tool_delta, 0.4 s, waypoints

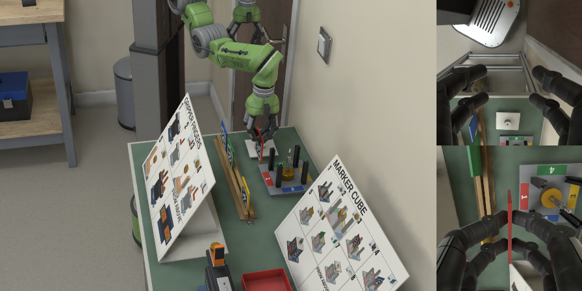R 144 1040 1428, 0 100 0, 98 0 21, 0, tips 19 -6 146, 18 8 146, -18 7 146, -18 -7 146. L 114 984 1900, 0 100 0, 98 0 18, 49, tips 18 33 146, 18 -33 146, -18 -33 146, -18 33 146. Base. Camera 2025, 1 60 80, 100 -2 0

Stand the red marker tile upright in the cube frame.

R501556501499500500500t500522488i500469480m500470481r500529482 L500500500500500500499t500500500i500500500m500500500r500500500
